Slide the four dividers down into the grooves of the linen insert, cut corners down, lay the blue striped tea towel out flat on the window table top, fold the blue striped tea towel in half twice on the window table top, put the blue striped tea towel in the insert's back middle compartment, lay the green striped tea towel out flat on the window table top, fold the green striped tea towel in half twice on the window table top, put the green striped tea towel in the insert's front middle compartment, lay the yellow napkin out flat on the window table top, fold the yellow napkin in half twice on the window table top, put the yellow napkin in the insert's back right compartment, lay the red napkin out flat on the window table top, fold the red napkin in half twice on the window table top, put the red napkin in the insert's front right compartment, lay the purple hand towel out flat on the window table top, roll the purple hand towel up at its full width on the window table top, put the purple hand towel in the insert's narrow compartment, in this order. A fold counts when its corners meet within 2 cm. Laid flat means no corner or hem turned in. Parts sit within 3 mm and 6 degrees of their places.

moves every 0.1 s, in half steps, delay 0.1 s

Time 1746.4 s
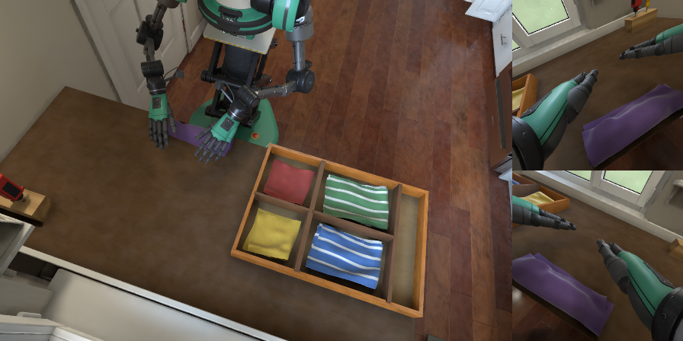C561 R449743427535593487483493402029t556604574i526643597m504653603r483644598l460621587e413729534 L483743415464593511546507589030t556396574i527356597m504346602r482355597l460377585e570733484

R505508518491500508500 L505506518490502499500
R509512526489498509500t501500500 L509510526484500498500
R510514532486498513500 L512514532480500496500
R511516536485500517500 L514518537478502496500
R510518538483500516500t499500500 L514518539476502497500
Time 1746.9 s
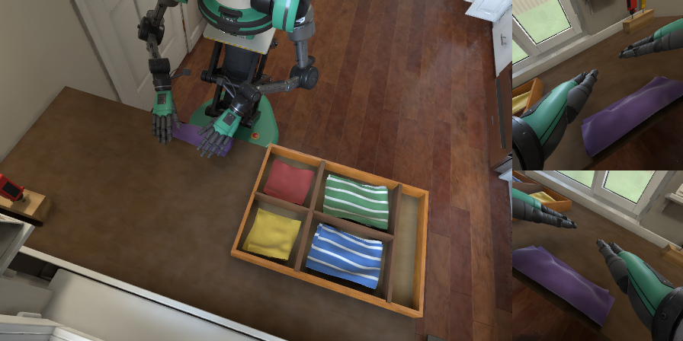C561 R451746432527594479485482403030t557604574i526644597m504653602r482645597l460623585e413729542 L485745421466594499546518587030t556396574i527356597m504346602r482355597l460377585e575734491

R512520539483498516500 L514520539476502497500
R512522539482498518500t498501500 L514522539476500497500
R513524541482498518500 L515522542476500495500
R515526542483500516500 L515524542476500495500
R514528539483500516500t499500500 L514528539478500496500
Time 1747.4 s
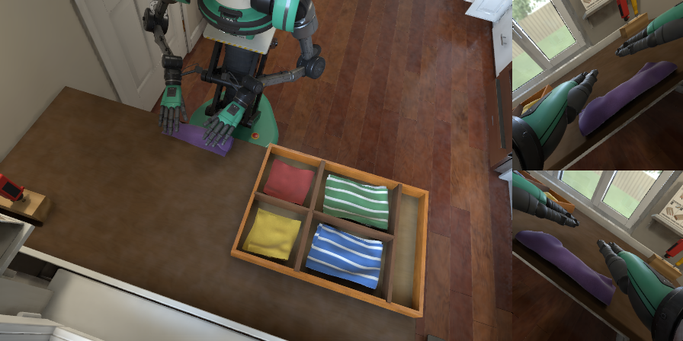C561 R453752443512592463490464407029t556604574i526644596m504653602r482645597l460623585e417729562 L490751431469592477548536580030t556396574i527356597m504346602r482355597l460377585e585733510

R514530537485502515500 L512532537480500496500
R513532535485502515500 L509532534480498496500
R514536531488502513500t501500500 L508534529482498497500
R513540529488502513500 L509538527482498497500
R509540519491502510500 L507538521486498498500
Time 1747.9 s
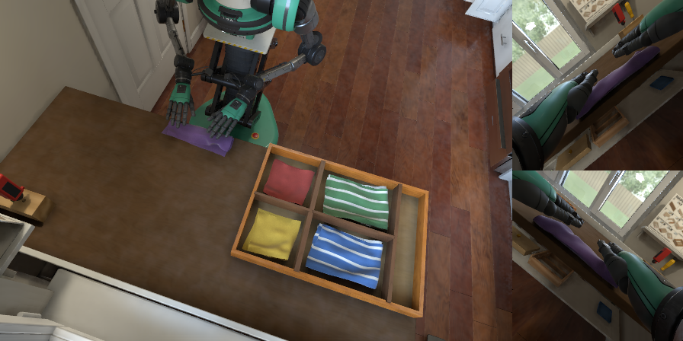C561 R456760450501588452494452412029t556604574i526644596m504653602r482645597l460623585e426729574 L492759439472588462548547574030t556396574i527356597m504346602r482355597l460377585e586731525

R502536509 L504534509
R496528499t501500500 L500528500
R497520495 L499520496
R499510496t499500500 L499512498
R501506498t497501501
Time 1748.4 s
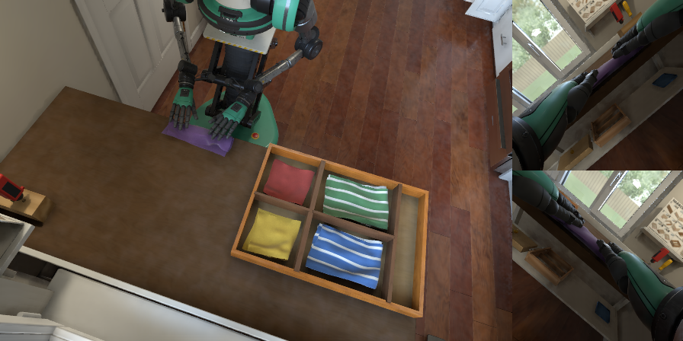C561 R456767451498586449495449414030t557604574i526644596m504653602r482645597l460623585e434729578 L493766440472586458548550572030t556396574i527356597m504346602r482355597l460377585e582730533

hold
Rt495502500
R500498500t497501500
R499498498t501500500e495500496 L499500498
R497498495e495502495 L498500493
R498500491e496504491 L497502489
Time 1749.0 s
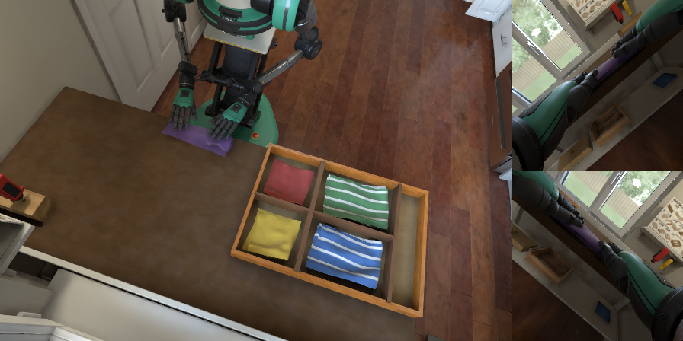C561 R456767451498586449495449414029t553605574i526644596m504653602r482645597l460623585e434729578 L493766440472586458548550572030t556396574i527356597m504346602r482355597l460377585e582730533

R498502487t498501500e496506486 L496502486
R495500482t496501500e495508482 L494502484
R493500479500502500500t497501500e493508479 L495502480
R491500479t502499500 L494502477
R491500479 L492500477
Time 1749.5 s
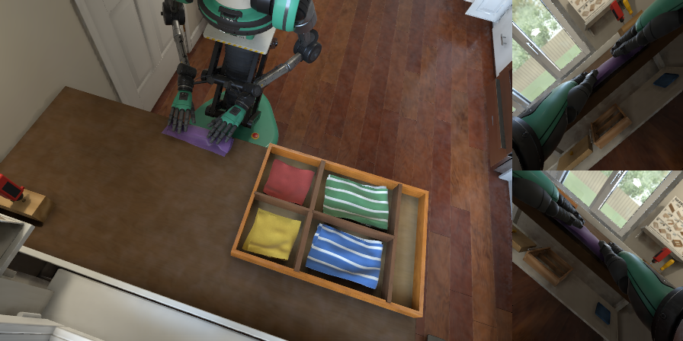C561 R455768447497586450495450414028t552605574i526644596m504653602r482645597l460623585e433731574 L491767436472587458548550572030t556396574i527356597m504346602r482355597l460377585e581732529

R491500479 L491502479
R494500477 L492502477498500499500
R494500477 L490502476
R494500477499500502500 L490502478
R493500479 L491500479
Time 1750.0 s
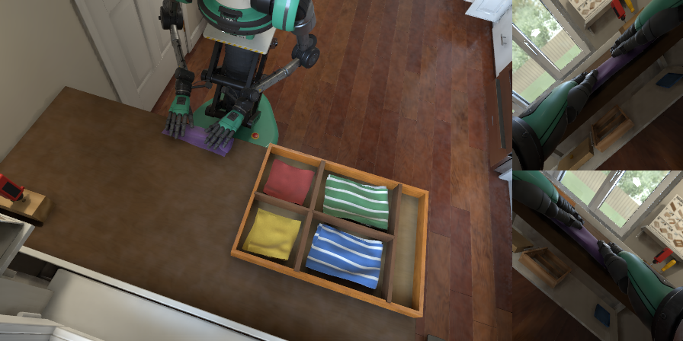C561 R453768442497586450494449414029t555604574i526644596m504653602r482645597l460623585e431732568 L489768430473586458548550572030t556396574i527356597m504346602r482355597l460377585e579734523

R495498482 L495500482
R496500486 L498498487
R496498491 L498500491
R499500496
L499500498
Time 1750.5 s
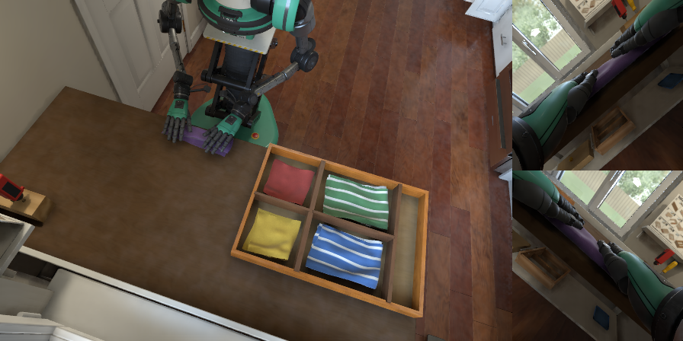C561 R452768437496586449495449414029t555604574i526644596m504653602r482645597l460623585e430734564 L488768426473586458548550572030t556396574i527356597m504346602r482355597l460377585e578735519

R500500500
hold
hold
R499500498 L499500498
R499500496 L497500495
R498502493 L498500493
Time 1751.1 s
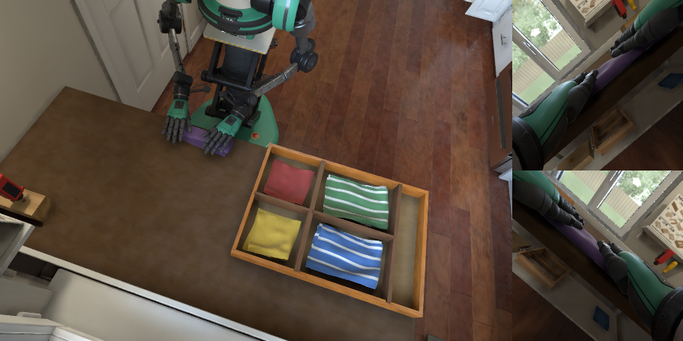C561 R452768437496586449495449414029t555604574i526644596m504653602r482645597l460623585e430734564 L487768425473586457548551571030t556396574i527356597m504346602r482355597l460377585e577735518

R498504491 L498500491
R497504489501500498500 L497502489
R497502489 L498502487
R495502488 L498502487
R495502488 L497500489
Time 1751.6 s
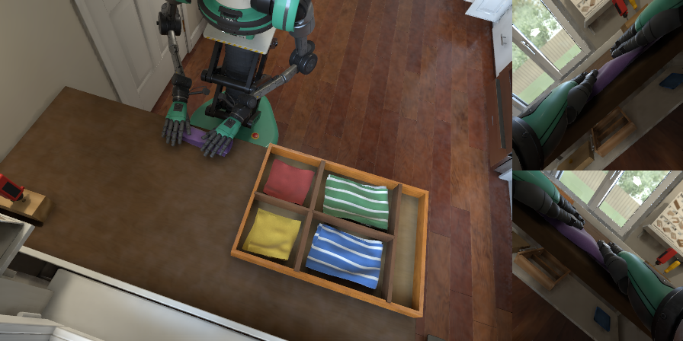C561 R451769434497586450494450414029t555604574i526644596m504653602r482645597l460623585e429734562 L487768422473586458548551572030t556396574i527356597m504346602r482355597l460377585e576736516

R497500489 L497500489
R497500489 L497500489
R497500489 L497500489
R497500489 L494500490502500501500
R497500489 L494500490
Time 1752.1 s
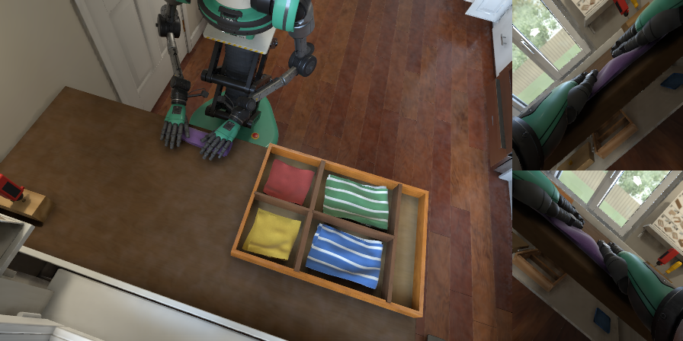C561 R450769431497586450494449414029t555604574i526644596m504653602r482645597l460623585e429735558 L486769419472586458548550572030t556396574i527356597m504346602r482355597l460377585e575736512

R495500488 L496500491
R495500488 L496500491
R497500489 L495500488
R497500489 L495500488
R496500491 L497498489
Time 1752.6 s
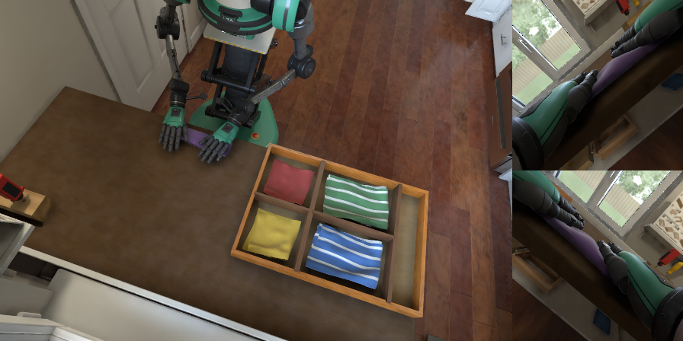C561 R449769428497586450494450414029t555604574i526644596m504653602r482645597l460623585e428735556 L485769417472587458548550572030t556396574i527356597m504346602r482355597l460377585e574737510

R494500490 L497498489
R497500489 L497500489
R497500489 L497500489t499499500
R498500493 L496500491
R499500496 L498500493
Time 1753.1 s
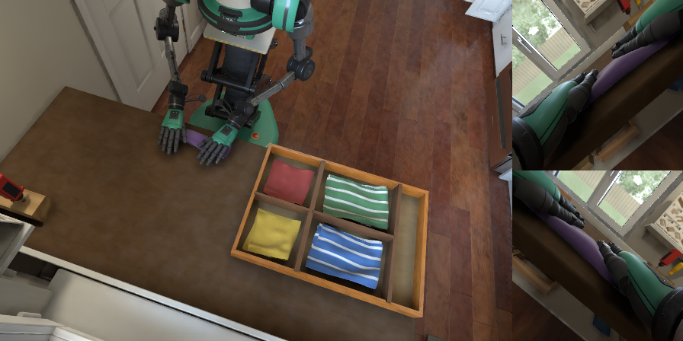C561 R448770426497586450494450414029t555604574i526644596m504653602r482645597l460623585e428735553 L484769414472587458548550572030t556396574i527356597m504346602r482355597l460377585e573737507

L499498496t501500500
hold
R500498500
Lt499500500
hold
Lt499500500
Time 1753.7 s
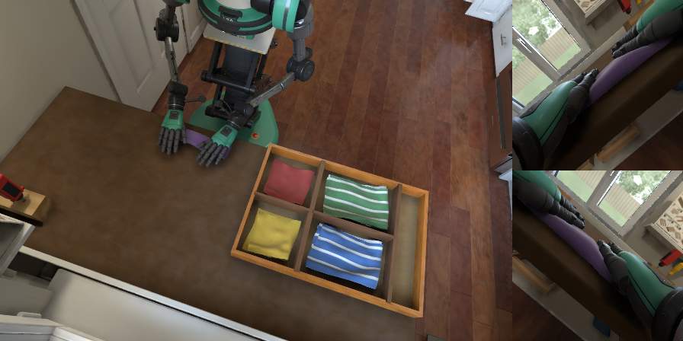C561 R448770425497586450494450414029t555604574i526644596m504653602r482645597l460623585e428735553 L483769413472587458548550572030t557397574i527356597m504346602r482355597l460377585e573737506

Lt498499500
R499500496 L499500498
R496500491 L497500495
R497498489 L496500493t501501500
R497498489 L496500491t501500500
R497498489 L497500489
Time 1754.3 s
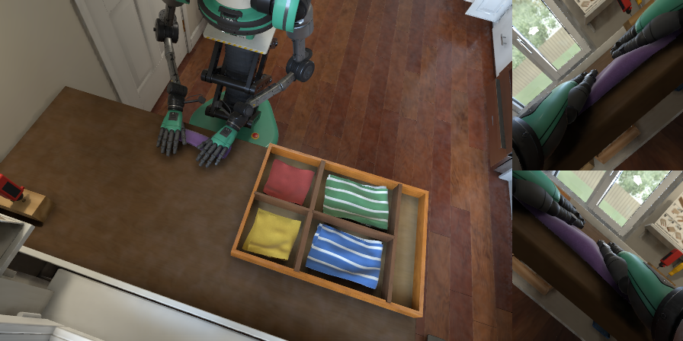C561 R448770424497586450494449414029t555604574i526644596m504653602r482645597l460623585e427735551 L483769412472587458548550572029t555396574i527356597m504346602r482355597l460377585e572737505

R495500488 L497498489
R497500489 L496498491
R497500489 L496500491
R497498489 L496500491
R495498488 L497500489
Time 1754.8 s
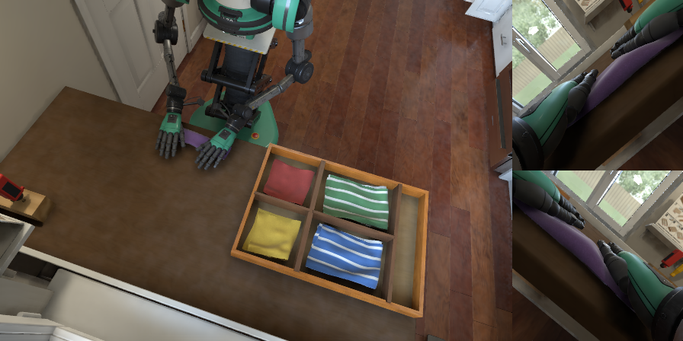C561 R447770421497586450494450414029t555604574i526644596m504653602r482645597l460623585e427735548 L482769409472587458548550572030t556396574i527356597m504346602r482355597l460377585e571737503

R497500489 L497500489
R497500489 L497500489498498499500e497500489
R497500489 L496500491e498500491
R495498488 L496498491e496500491
R495498488 L496498491e496500493
